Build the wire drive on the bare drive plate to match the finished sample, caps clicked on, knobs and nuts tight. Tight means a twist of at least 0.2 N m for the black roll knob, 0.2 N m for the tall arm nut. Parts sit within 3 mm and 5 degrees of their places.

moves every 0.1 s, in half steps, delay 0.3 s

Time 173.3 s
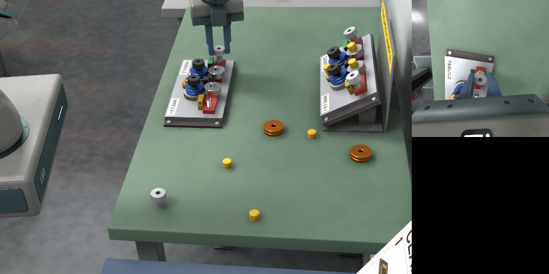C537 R498686570501600501600499492025e446572525

R501500498500614500500
R501500498500614500500
R501500498500614500500
R503500499500614500500e474506537
R503500499502614501500
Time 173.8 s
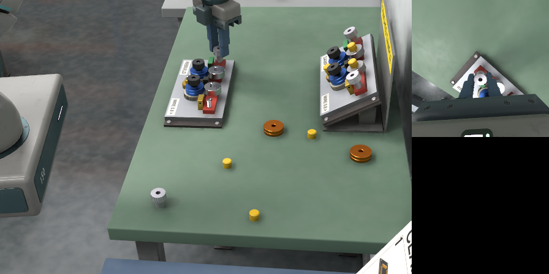C537 R498686570501600501537500407025e440572533

R503500499502614501500
R503500499500614500500
R503500499500614500500
R503498499500614500500
R503498499501614498490
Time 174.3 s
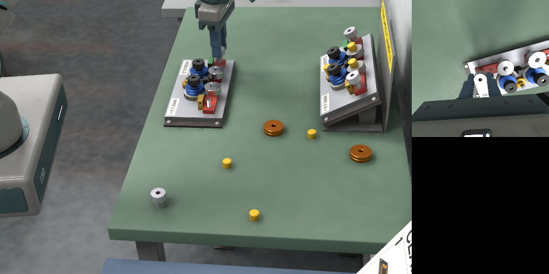C537 R498686570501600501449501414025e434573541

R503498499501614498500
R503498499500614500500
R503498499500614500500e474520537
R503498499500614500500
R503498499501606498500
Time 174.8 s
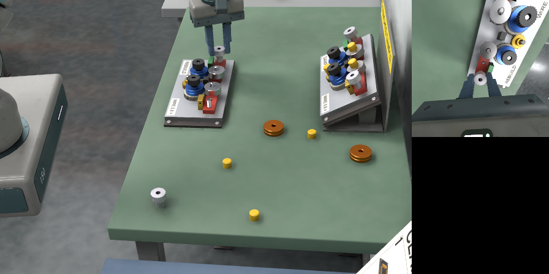C537 R498687570501600501400501497025e428577549

R503498499501568498500
R503498499500528500500
hold
hold
R500500500500500500500
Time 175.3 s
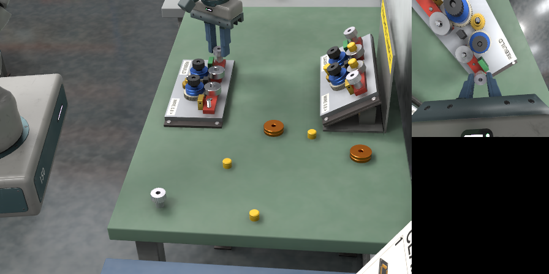C537 R498687570501600501422500563025e424580555

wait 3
R503500499501448498510
R503498499499400497508
R503498499498376499500
R500500500498374499500
R500500500500374500500
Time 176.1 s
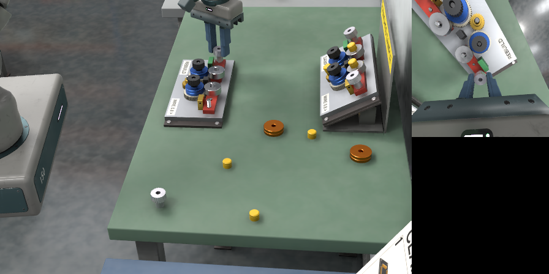C537 R498687570501600501410501544034e426578552

R499500497500374500500
R500500500500374500500
R498500499498374499500
R500500500498376499500
R498500499500376500500e523494470
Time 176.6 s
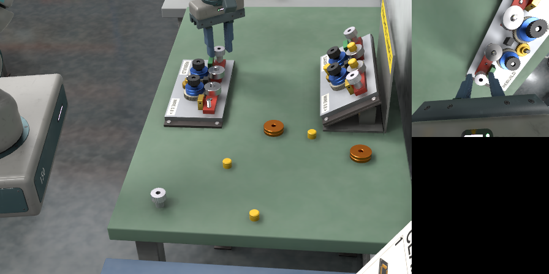C537 R498686569501600501420502440033e433574543

R500500500500376500500
R500500500500374500500
R500500500498374499500
R500500500498376499500
R498500499500376500500
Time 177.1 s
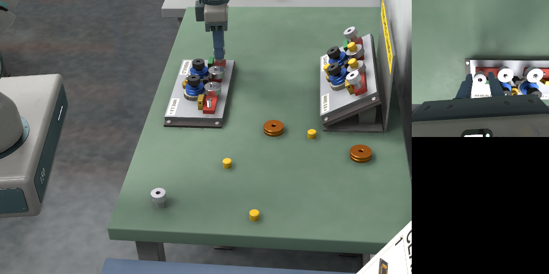C537 R498687570502600501518501402033e438572534

R498500499500376500500
R501500498500374500500
R500500500498374499500
R500500500498376499500
R498500499500376500500
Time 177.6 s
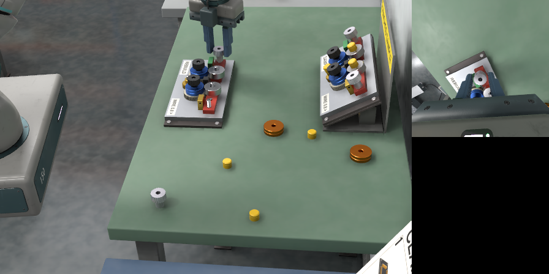C537 R498686570501600501596499472033e445572525

R500500500500374500500e523508470
R500500500500374500500
R499500502500376500500
R498500499500376500500
R499500497500374500500
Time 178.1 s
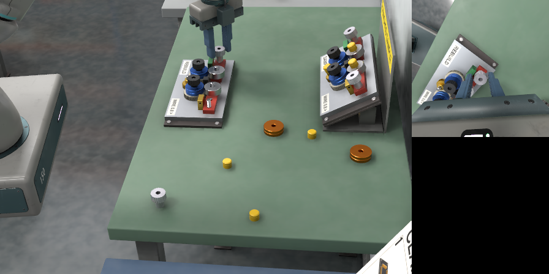C537 R498686569501600501567499574033e451574517

R500500500500382500500
R500500500500424500500
R500500500500470500500
hold
hold
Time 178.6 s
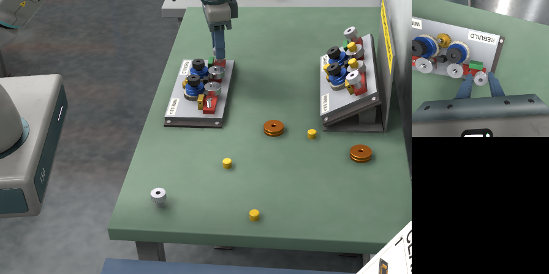C537 R498686569501600501466500594033e458577509

R500500500500550500481
R500500500500600500500
R500498500500624500500
R500498500500626500500
R501498498500626500500
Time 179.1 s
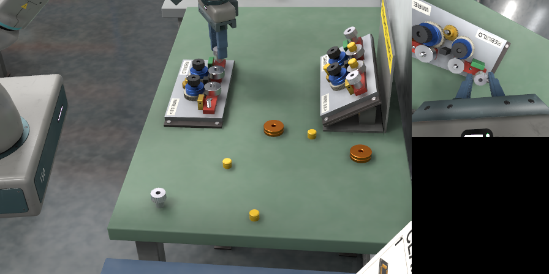C537 R498687570501600501484499599025e456576511

R501498498500626500500
R501498498500626500500
R501498498500624500500
R501498498500624500500e469492541
R501498498500626500500
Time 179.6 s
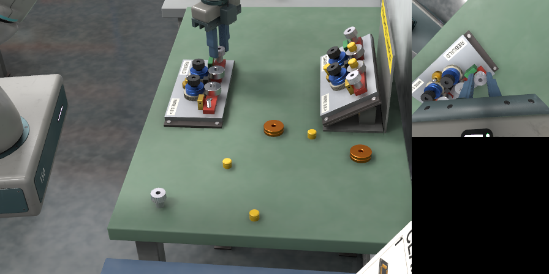C537 R498687570501600501582499558025e450573520

R501498498500626500500
R501498498500626500500
R501498498500624500500
R501498498500624500500
R501498498500626500500
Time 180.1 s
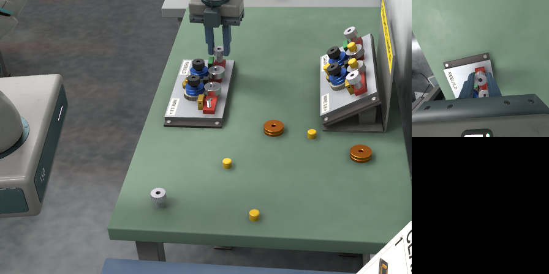C537 R498687570501600501582500443025e442572529

R501498498500626500500
R501498498502626501500
R501498498502624501500
R501498498502624501500
R501498498500626500500
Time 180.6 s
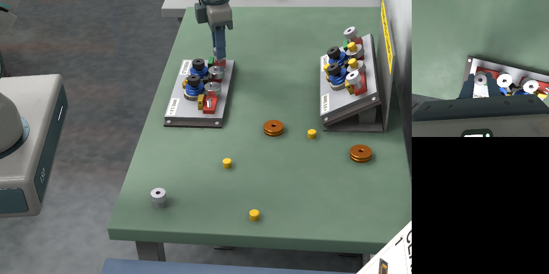C537 R498687570501600500497500400025e436573538

R501498498500626500500
R503498499500626500500
R502498501500624500500e471518540
R502498501501624498500
R504498501501626498500
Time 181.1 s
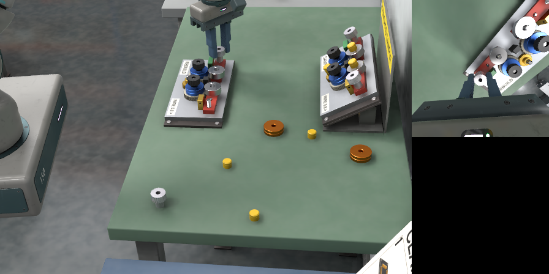C537 R498687569501600500405501468025e430576546

R504496501501618498500
R506496502501576498500
R506496502501530498500
hold
hold
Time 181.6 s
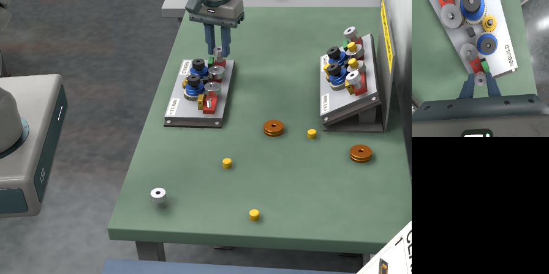C537 R497687569501600500419500558024e424580555

R500500500500500500500
hold
hold
hold
R500500500500500500500
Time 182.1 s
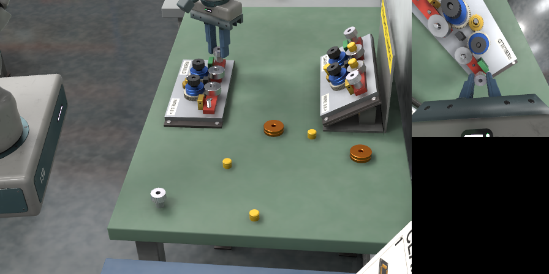C537 R497687569501600500423500564024e424580555

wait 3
R500500500500490500510
R502498501501448498509
R506498502501404498500
R504498500500380500500
R503500499500374500500
R500500500500374500500
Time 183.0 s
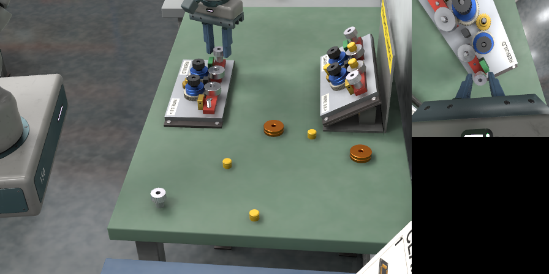C537 R498687570501600501406501534033e426578552

R498500499498376499500
R498498499498376499500
R498500499500374500500
R500500500500374500500
R500500500500376500500e523494470
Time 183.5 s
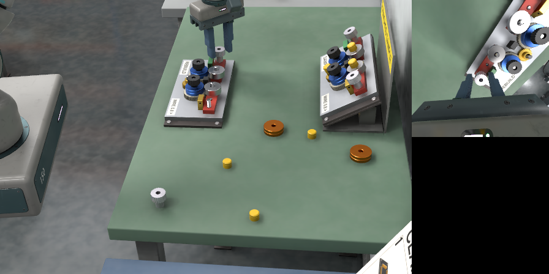C537 R498687570501600500427501432033e433574543

R500498500498376499500
R498500499498374499500
R498500499500374500500
R500500500499376502500
R500500500500376500500
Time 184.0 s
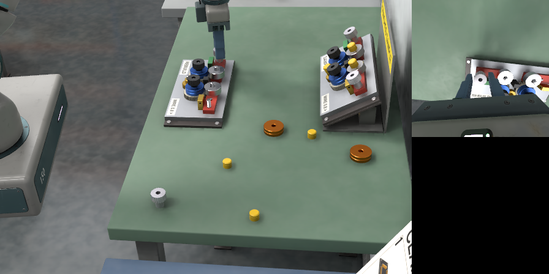C537 R498687570502600500529500404033e439572534

R500500500500374500500
R498500499500374500500
R500500500498376499500
R500502500498376499500
R500500500500376500500
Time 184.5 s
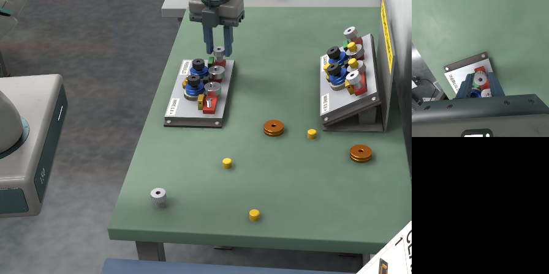C537 R498687570501600501599499483033e446572525

R498500499500374500500e523506468
R498500499500374500500
R498500499500374500500
R501500498500376500500
R501500498500376500500
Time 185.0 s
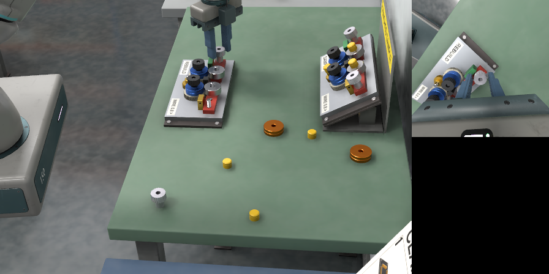C537 R498687570501600500559499581033e452574517

R499500502500384500500
R499500502500424500500
R500500500500470500500
hold
R500500500500500500500
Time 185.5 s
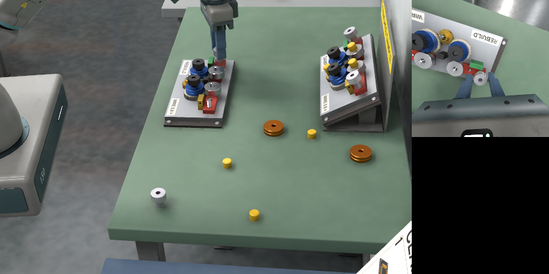C537 R498687570501600501466500594033e458577509

hold
R500500500500508500481
R500500500500550500500
R500500500500596500500
R500500500500620500500
R500500500500624500500
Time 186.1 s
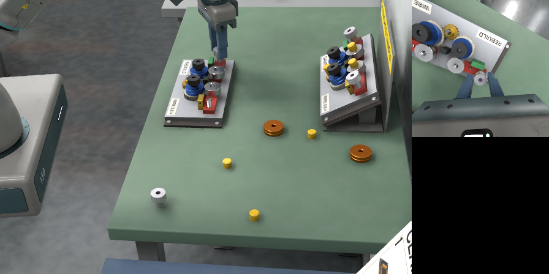C537 R498687570501600500468500595025e458577510

R500500500500626500500e469484539
R500500500500626500500
R500500500500626500500
R501498498500624500500
R501498498500624500500
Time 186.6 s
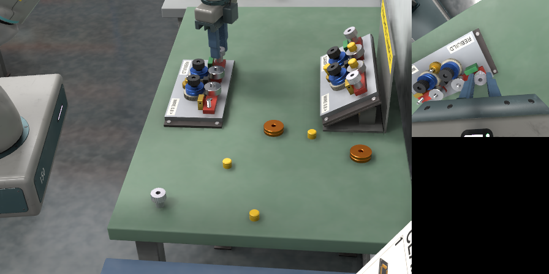C537 R498687570501600500567499574024e451573519

R501498498501626498500
R501498498501626498500
R501498498500626500500
R501498498500624500500
R501498498500624500500
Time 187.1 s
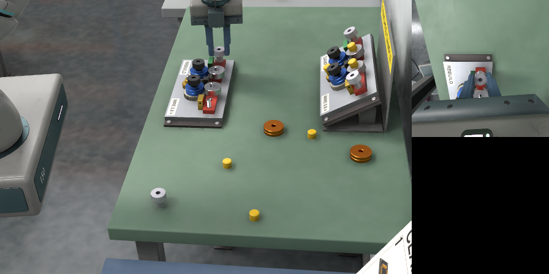C537 R498687570501600501596499473024e444572527

R501498498500626500500
R501498498502626501500
R501498498502626501500e470506538
R501498498500624500500
R501498498500624500500
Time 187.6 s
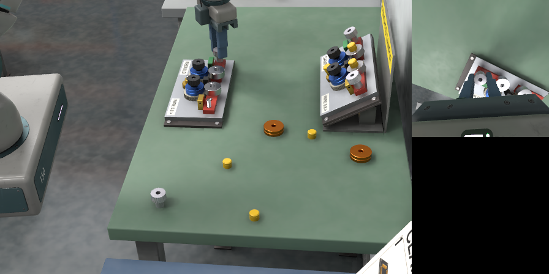C537 R498687570501600500519500402024e438572535

R503498499500626500500
R503498499500626500500
R503498499501624498500
R503498499500624500500
R503498499500626500500
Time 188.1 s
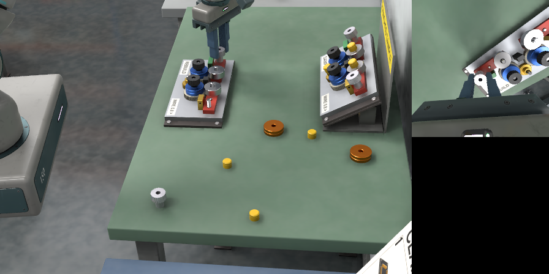C537 R498687570501600501421501439024e431575545

R503498499500626500500
R503496499500618500500
R503496499501576498500
R504496500501530498500
hold
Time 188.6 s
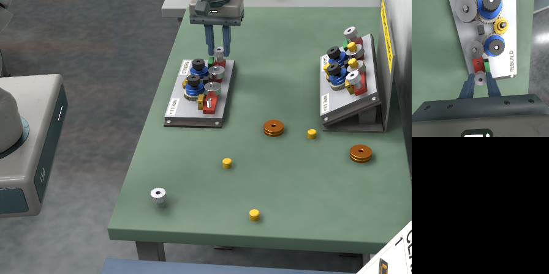C537 R498687570501600501410500543024e426580553

hold
R500500500500500500500
hold
hold
hold
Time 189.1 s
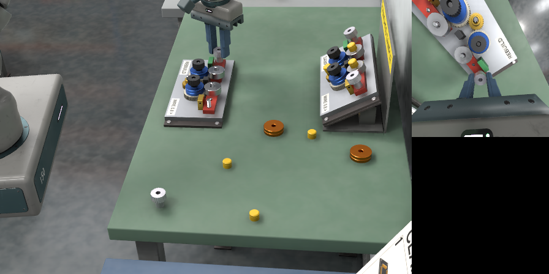C537 R498687570501600501423500563024e425580554

R503498499498448499510
R503498499498400499509
R503498499500376500500
R499500497500374500500
R500500500501374498500
R498500499500374500500
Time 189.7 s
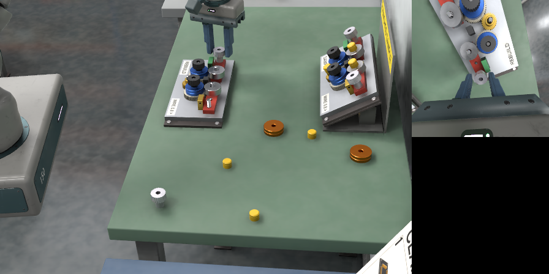C537 R498687570501600500401501513033e428577550

R500500500498374499500
R500500500498376499500
R500500500500376500500
R498500499500376500500
R500498500500374500500e521494469
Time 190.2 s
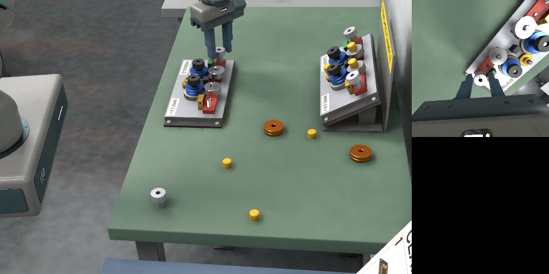C537 R498687570502600500436501424033e434573541

R498498499498374499500
R500500500498374499500
R501502498500376500500
R500500500500376500500
R498500499500376500500
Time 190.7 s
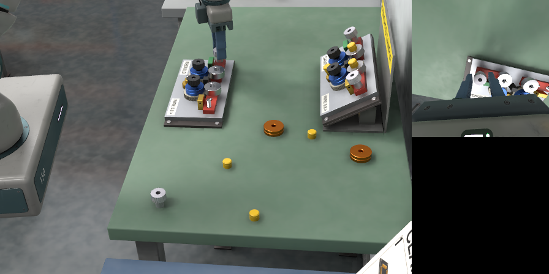C537 R498687570502600500550500413033e440572532

R498500499498374499500
R498500499498374499500
R500500500500376500500
R500500500500376500500
R500500500500376500500
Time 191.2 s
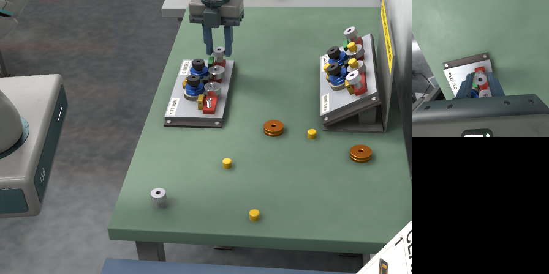C537 R498687569502600501600499494033e447572523

R500500500500374500500
R500500500500374500500e524512471
R500500500500374500500
R497500501498376499500
R498500499500384500500
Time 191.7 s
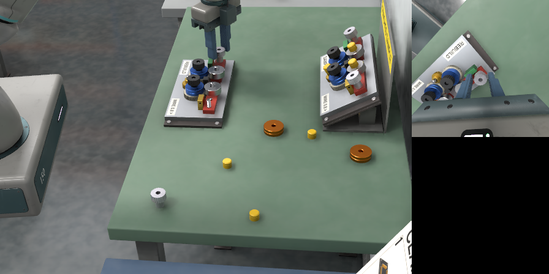C537 R498687570501600501550499587033e454575514

R500500500500424500500
hold
R499500502500496500500
hold
R501500498500508500481
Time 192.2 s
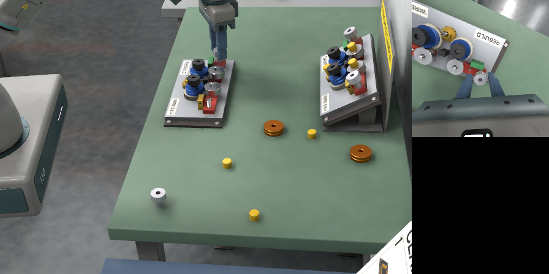C537 R498687569501600500464500593033e459578509

R501500498500550500500
R500500500500594500500
R500500500500620500500
R500500500500626500500
R500500500500626500500
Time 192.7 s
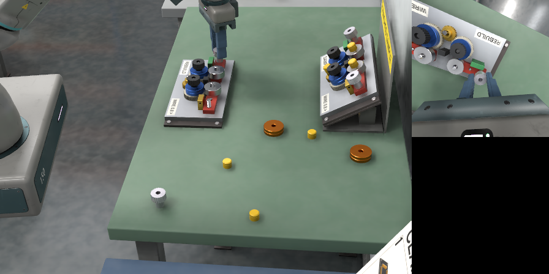C537 R498687570501600500496500600024e457577511

R500500500500624500500
R500500500500624500500
R500500500500626500500
R500500500500626500500
R501500498500626500500
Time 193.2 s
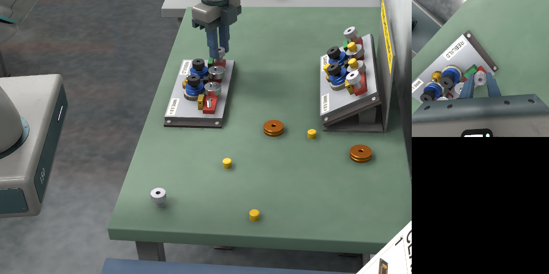C537 R498687570501600501587499549024e450573519

R501500498500626500500
R501500498500624500500
R501498498500624500500e469498539
R501498498500626500500
R501498498500626500500
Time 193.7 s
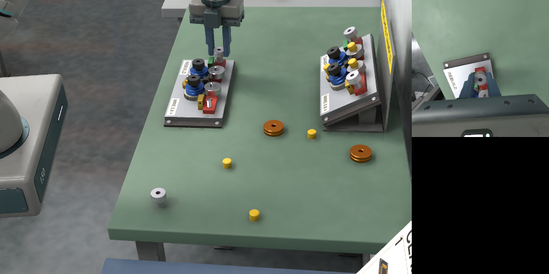C537 R498687570501600501588500453024e444572528

R501498498500624500500
R501498498500624500500
R503498499500626500500
R503498499502626501500
R503498499502626501500
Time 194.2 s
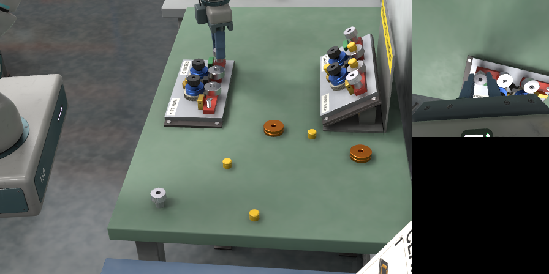C537 R498687570501600501498501400024e437573537

R503498499500624500500
R503498499500624500500
R503498499500626500500
R503498499500626500500
R503498499500626500500e471522540
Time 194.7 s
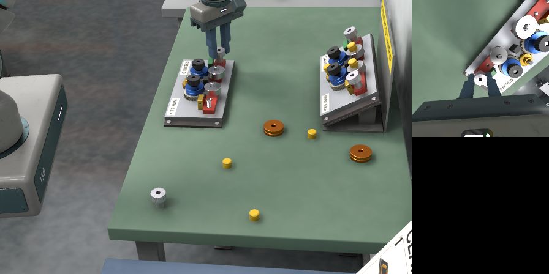C537 R498687570501600501410501457024e431576546

R503498499500616500500
R503498499500576500500
hold
hold
hold
